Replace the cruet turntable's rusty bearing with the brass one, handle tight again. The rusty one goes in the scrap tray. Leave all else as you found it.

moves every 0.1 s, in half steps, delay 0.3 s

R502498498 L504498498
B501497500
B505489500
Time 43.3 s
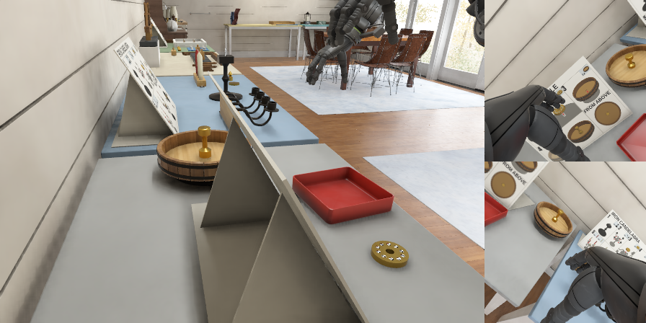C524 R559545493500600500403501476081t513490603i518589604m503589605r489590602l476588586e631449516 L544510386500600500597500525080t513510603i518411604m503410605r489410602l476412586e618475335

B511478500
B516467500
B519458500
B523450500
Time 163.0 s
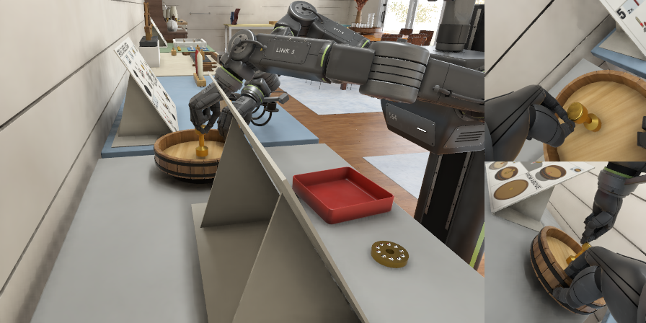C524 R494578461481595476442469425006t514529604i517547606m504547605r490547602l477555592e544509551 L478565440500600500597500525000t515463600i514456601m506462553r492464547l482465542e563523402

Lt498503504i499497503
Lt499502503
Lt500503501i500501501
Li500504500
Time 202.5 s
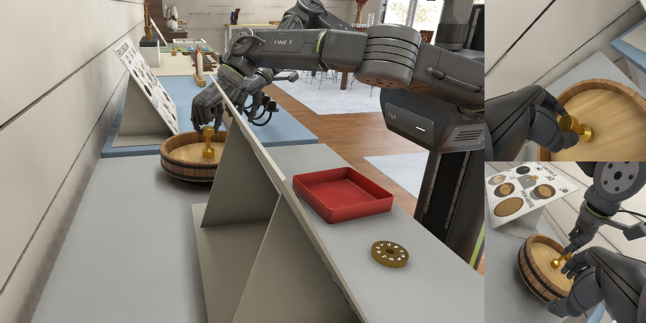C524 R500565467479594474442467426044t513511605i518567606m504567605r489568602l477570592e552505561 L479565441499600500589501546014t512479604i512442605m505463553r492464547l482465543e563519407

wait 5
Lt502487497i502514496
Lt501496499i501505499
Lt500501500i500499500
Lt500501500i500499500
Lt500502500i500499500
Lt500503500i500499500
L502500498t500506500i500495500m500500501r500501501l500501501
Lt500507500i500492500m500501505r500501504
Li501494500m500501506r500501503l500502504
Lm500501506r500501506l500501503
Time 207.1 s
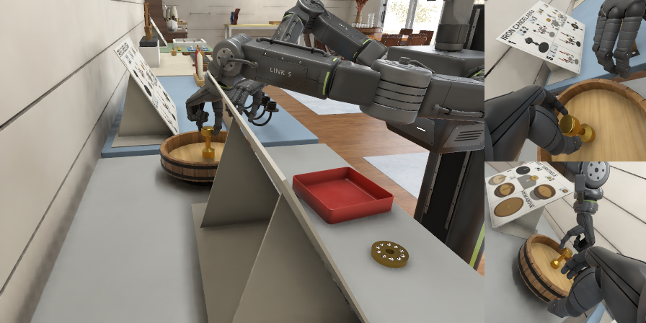C524 R501565467479594474442467426044t513511605i518567606m504567605r489568602l477570592e552505561 L480565441500600501576501435021t513484604i513437606m505464562r492467555l482467550e564531396

Lt500496500i500506500
Lt500501500i500501500
Lt500494499i501507498r500500499l500500499
Lt501487497i502514496m500500498r500500498l500500498
Lt501482495i502518494m500500497r500500497
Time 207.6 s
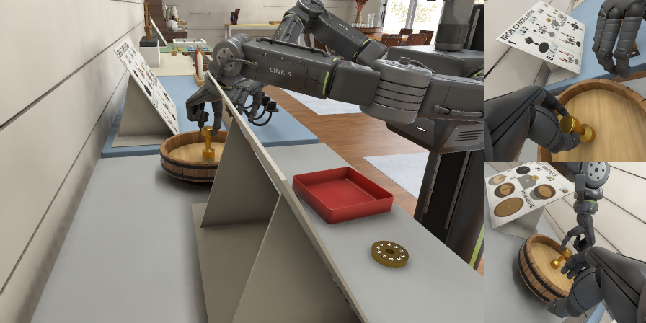C524 R500565467479594474442467426044t513511605i518567606m504567605r489568602l477570592e552505561 L480565441500600501576501435014t513480604i513443605m505464560r492467554l482467548e564531396

Ll501500498
L504498498500492500500t501482495i502518494m500500497r500500498l501500498
L502498498500480500500r500500498
L502498498500462500500m500500497r500500498l500500498e508478492
L502500498500444500500r500500498l500500498
L502500498500430500500
L502500498500420502500m500500498r500500498l500499498
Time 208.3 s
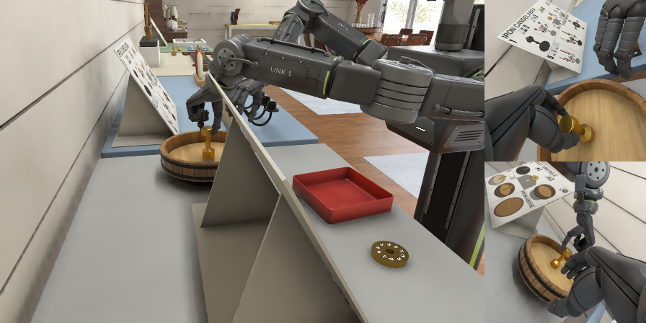C524 R501565468479594474442467426044t513511605i518567606m504567605r489568602l477570592e552505561 L480565441500600501580500440014t512480604i512443605m506464557r492467551l483467547e564530395

L502498498500414502500
L502498498500410502500
L502498498500412500500m500499498r499499499l500499499e490466550
L504498498500416500500
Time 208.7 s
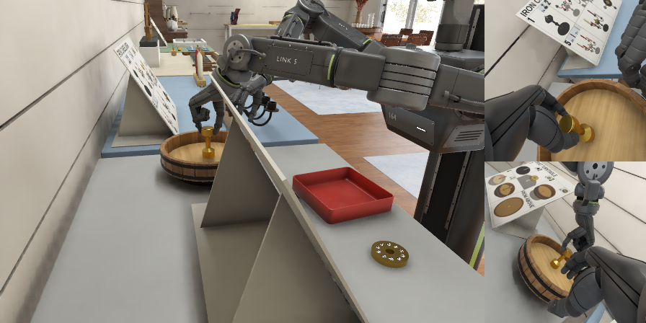C524 R501565468479594474442467426044t513511605i518567606m504567605r489568602l477570592e552505561 L480565441500600500597500475014t512480604i512443605m506464555r492467549l482466544e566523395

L504498498500424502500
L504500498500436502500
L504498500500454502500r500499499
L506496500500474500500
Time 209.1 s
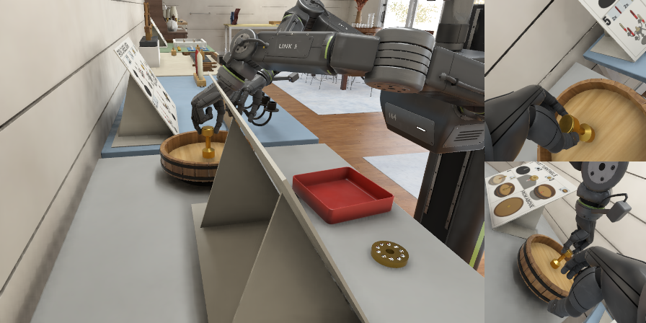C524 R500565468479594474442467426044t513511605i518567606m504567605r489568602l477570592e551505561 L479565441500600500597500523014t512480604i512443605m506463553r491466548l482465543e564518403

L506494500
hold
hold
L504496500500500500500
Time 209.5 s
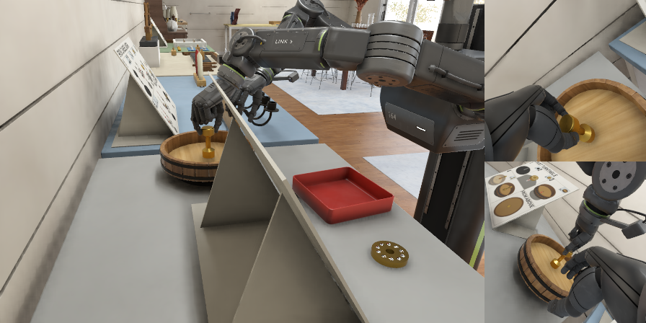C524 R500565468479594474442467426044t513511605i518567606m504567605r489568602l477570592e551505561 L479565441499600500589501546014t512479604i512443605m506463553r491465547l482465543e563518407

hold
hold
hold
L504498498500500500500
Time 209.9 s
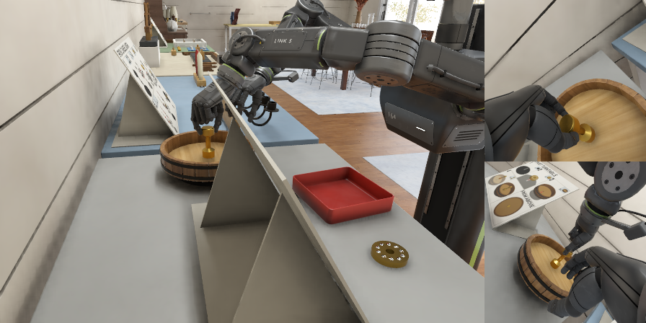C524 R500565468479594474442467426044t513511605i518567606m504567605r489568602l477570592e552505561 L479565441499600500588501547014t512479604i512443605m506463553r492465547l482465543e563518408

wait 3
Lt501490498i502512497r500499500
Lt500498500i500502500r500499500
Lt500501500i500499500r500501500
Lt500501500i500499500r500501500
Lt500502500i500498500
Lt500502500i500498500
Lt500507500i500492500m500501503r500500502l500500501
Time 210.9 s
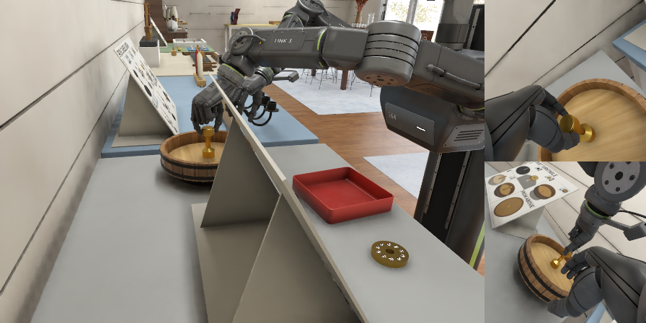C524 R501565468479594474442467426044t513511605i518567606m504567605r489568602l477570592e552505561 L479565441499600500588501548017t513481604i512441606m506463553r492466547l482465543e563518408

Lm500501506r500501503l500501503
Lt500505500m500501506r500501506l501502503
Lm500500505l500501504
Lm500500504
Lr500500503l500500503
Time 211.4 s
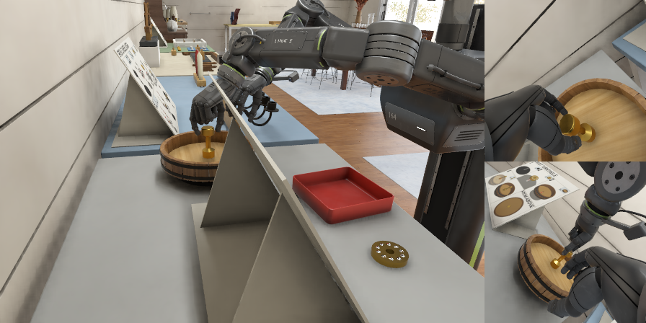C524 R501565468479594474442467426044t513511605i518567606m504567605r489568602l477570592e551505561 L479565441499600500588501548026t513487604i512433606m506464557r492466550l482466545e563518408

hold
L504498500
L504498500500506500500l500500501
L504500500500520500500
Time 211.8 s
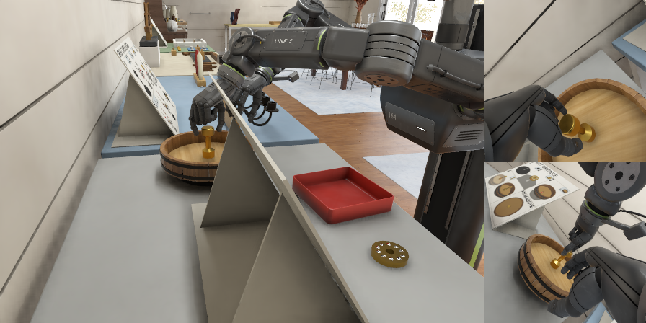C524 R501565468479594474442467426044t513511605i518567606m504567605r489568602l477570592e552505561 L479565441499600500588501548028t512489604i512432606m506464562r492467555l482467549e563518408

L504500500500536500500
L504500498500552500500
L504500498500566500500
L502498498502578500500
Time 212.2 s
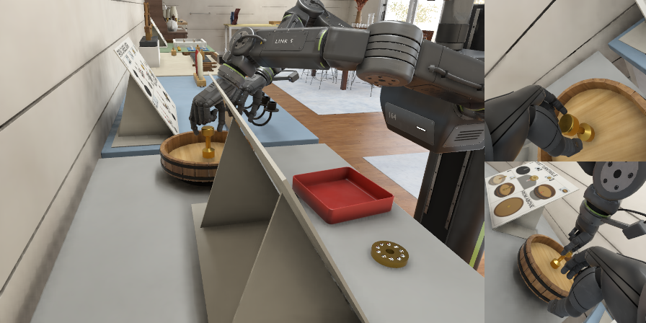C524 R500565468479594474442467426044t513511605i518567606m504567605r489568602l477570592e552505561 L480565441500600500593500536028t512489604i512432606m506464562r492467556l482467550e564518406

L502498498502586500500e510528452
L502498498502590502500
L502498496502590502500
L502498496502586502500
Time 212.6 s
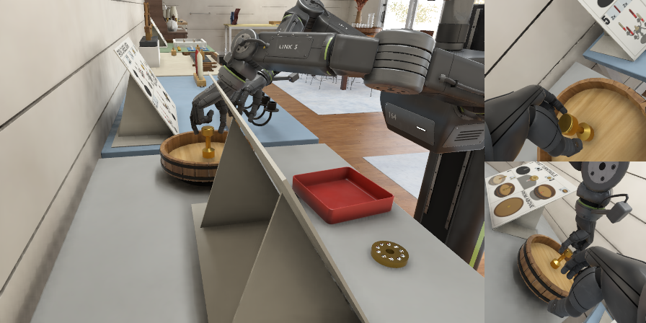C524 R501565467479594474442467426044t513511605i518567606m504567605r489568602l477570592e551505561 L480565442500600500600500500028t512489604i512432606m506464562r492467556l482467550e565521398

L500498496502576502500
L500500498502564502500
L502500500502550502500
L502500502500532500500
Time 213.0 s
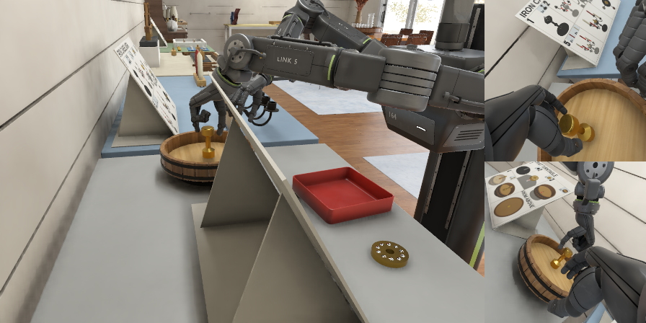C524 R501565467479594474442467426044t513511605i518567606m504567605r489568602l477570592e551505561 L480565441500600500586500449028t512489604i512432606m506464562r492467556l482467550e565528394

hold
hold
hold
hold
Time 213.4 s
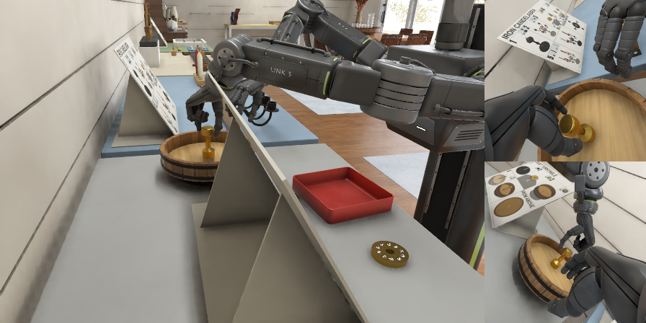C524 R501565467479594474442467426044t513511605i518567606m504567605r489568602l477570592e551505561 L480565441500600501575501434028t512489604i512432606m506464562r492467556l482467550e564531396

Lt500498500i500502500
Lt500495500i500505500
Li500505500
L504498498t500495500i500506500
Lt500496500i500506500
Lt500496500i500506500
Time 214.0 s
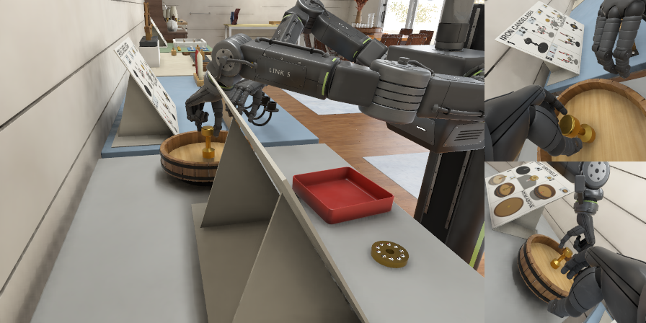C524 R501565467479594474442467426044t513511605i518567606m504567605r489568602l477570592e551505561 L480565441500600500575500434023t513486604i512436606m506464562r492467556l482467550e564531396

Lt500496500i500507500
Lt500496500i500502500
Lt500495499i501507498
Lt501488497i502514496m500500498r500500498l500500498
